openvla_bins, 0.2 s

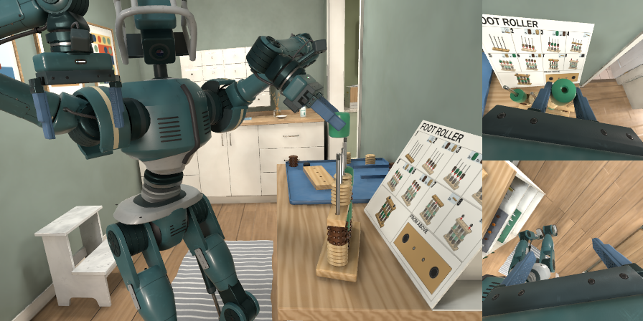R -271 -60 566, 7 97 25, -67 23 -71, 110. L 199 -79 655, 72 68 -10, -37 26 -89, 41. Base. Camera 408, -7 -97 -25

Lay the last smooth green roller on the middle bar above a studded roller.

128 128 128 128 128 128 255 121 138 110 127 127 129 72 128 128 128
